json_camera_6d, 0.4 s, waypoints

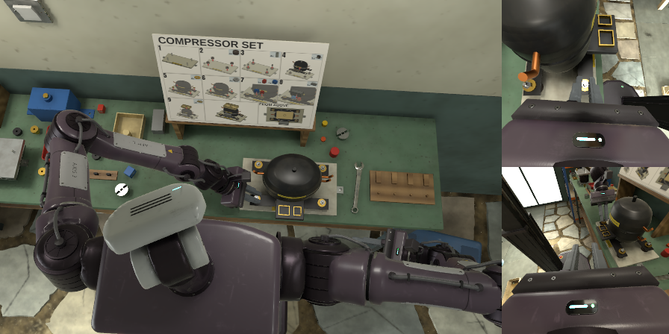R 273 207 1143, -89 -9 46, 26 -92 31, 24. L 16 90 1322, 65 34 69, -15 94 -32, 12. Base. Camera 1339, 0 -32 -95
{"right": {"position": [0.273, 0.207, 1.143], "rotation": [-0.389, -0.390, -0.835, 0.255, -0.916, 0.309], "gripper": 0.024}, "left": {"position": [0.016, 0.090, 1.322], "rotation": [0.750, -0.105, -0.654, -0.147, 0.936, -0.319], "gripper": 0.012}, "base": [0.000, 0.000, 0.000]}

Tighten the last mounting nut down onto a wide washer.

{"right": {"position": [0.273, 0.206, 1.143], "rotation": [-0.389, -0.390, -0.834, 0.255, -0.916, 0.310], "gripper": 0.024}, "left": {"position": [0.017, 0.090, 1.322], "rotation": [0.750, -0.105, -0.653, -0.148, 0.936, -0.320], "gripper": 0.027}, "base": [0.000, 0.000, 0.000]}
